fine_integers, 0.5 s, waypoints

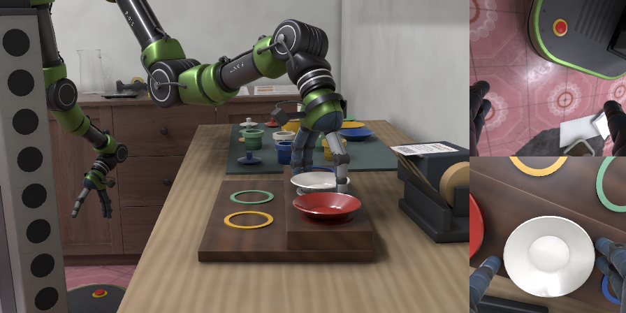R 99 -852 852, 0 0 -100, 32 95 0, 110, tips 0 -64 146, 12 63 147, -12 64 147. L 218 278 485, -28 -10 -95, -93 -23 30, 126, tips 0 75 145, 12 -74 147, -12 -74 147. Base. Camera -602 -1444 1114, 64 74 -23, 75 -66 -3
9901,-85165,85207,-5137,-30973,43,11043,0,-6444,14556,1152,6262,14718,-1151,6358,14662,21769,27841,48457,22708,-17596,-2339,12610,0,7519,14543,1152,-7408,14653,-1151,-7408,14653,0,0,0

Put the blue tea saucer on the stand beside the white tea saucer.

11217,-84279,87862,-4884,-31085,-35,11380,0,-6634,14549,1151,6462,14721,-1151,6555,14646,21785,27848,48439,22704,-17593,-2340,12610,0,7519,14542,1152,-7410,14652,-1152,-7410,14652,8,6,2
